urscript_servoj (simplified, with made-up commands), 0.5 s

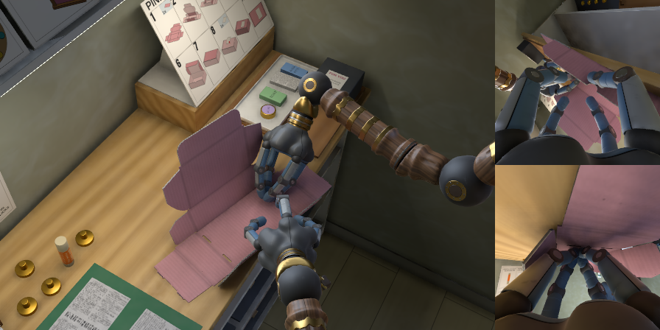R joints -27 20 41 79 34 -103 -142, 660 -61 822, -1 73 -68, -72 47 51, 0, tips 0 -6 179, 9 3 180, -2 10 181, -11 1 179. L joints 81 46 -127 114 40 -24 -6, 574 34 882, 50 -70 -51, -30 41 -86, 60, tips 0 40 179, 40 0 178, 0 -40 178, -40 0 179. Torso joints 458. Base. Camera 269 737 1983, 32 -56 -77, -85 -53 4
right: servoj([-0.4687, 0.3462, 0.7130, 1.3790, 0.5966, -1.7964, -2.4821])
right: rq_move(255)
right: set_thumb([0.000, -0.006, 0.179])
right: set_index([0.009, 0.003, 0.180])
right: set_middle([-0.002, 0.010, 0.181])
right: set_ring([-0.011, 0.001, 0.179])
left: servoj([1.4092, 0.8037, -2.2189, 1.9886, 0.6979, -0.4156, -0.0963])
left: rq_move(177)
left: set_thumb([0.000, 0.040, 0.179])
left: set_index([0.040, 0.000, 0.178])
left: set_middle([0.000, -0.040, 0.178])
left: set_ring([-0.040, 0.000, 0.179])
set_torso([0.458])
set_base([0.000, 0.000, 0.0000])

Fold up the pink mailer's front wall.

right: servoj([-0.4690, 0.3453, 0.7115, 1.3664, 0.5918, -1.7905, -2.4863])
right: set_thumb([0.000, 0.018, 0.162])
right: set_index([-0.027, 0.000, 0.153])
right: set_middle([0.000, -0.027, 0.153])
right: set_ring([0.023, 0.000, 0.154])
left: servoj([1.4008, 0.6699, -2.1962, 1.9936, 0.5951, -0.5201, -0.0830])
left: set_ring([-0.040, 0.000, 0.178])
set_base([0.000, 0.000, 0.0001])
